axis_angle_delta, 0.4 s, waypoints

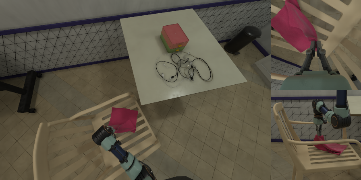R 245 166 592, 1 -1 -100, -66 75 -1, 4. Base. Camera 255 -11 1345, 36 -7 -93, -20 -98 0

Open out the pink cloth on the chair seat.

position: -8.0 6.7 -8.5; rotation: 0.04 0.04 -1.00 12.5; gripper: 0.7
base: 0.0 0.0 0.0
